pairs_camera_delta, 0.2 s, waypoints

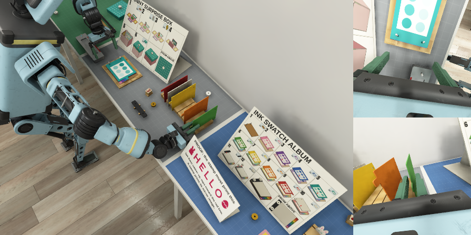R 85 33 1281, 81 -50 32, 59 68 -43, 18. L -383 -359 1533, 15 69 71, -79 52 -33, 110. Base. Camera 1168, 0 -54 -84

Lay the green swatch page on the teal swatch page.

R: position x=+0 y=-4 z=-5 grip=-18 | L: position x=+0 y=-1 z=+0
